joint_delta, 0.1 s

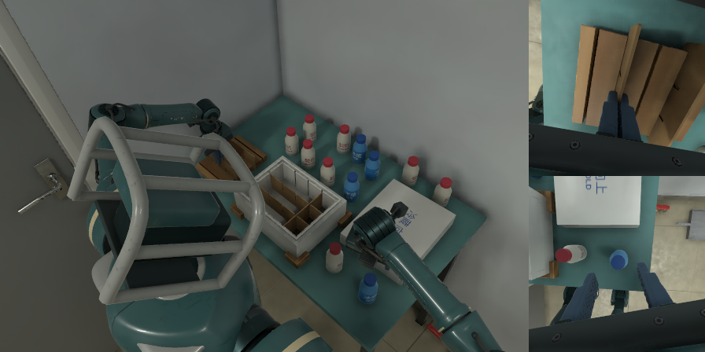R joints 82 45 -79 125 -105 91 -118, 408 -134 993, 25 7 -97, 27 -96 0, 52. L joints 92 73 -118 83 -86 64 -81, 428 497 840, 0 0 -100, 100 0 0, 2. Torso joints 406. Base. Camera -46 -377 1883, 39 52 -76, 73 -68 -9

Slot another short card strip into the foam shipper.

L509505504505498512500498 B500500500
